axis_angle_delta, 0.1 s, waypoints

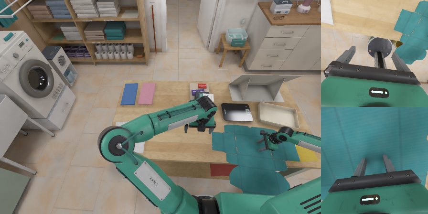R 521 -277 897, 2 26 -97, 100 -9 0, 50. L 439 198 1245, 0 0 -100, 0 -100 0, 110. Base. Camera 52 326 1988, 58 8 -81, 7 -100 -5

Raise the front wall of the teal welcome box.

right position: -0.4 3.3 -0.2; rotation: -0.02 -0.35 -0.94 0.6
left position: 0.0 0.0 0.0; rotation: 0.25 -0.96 0.13 0.3
base: 0.0 0.0 0.0
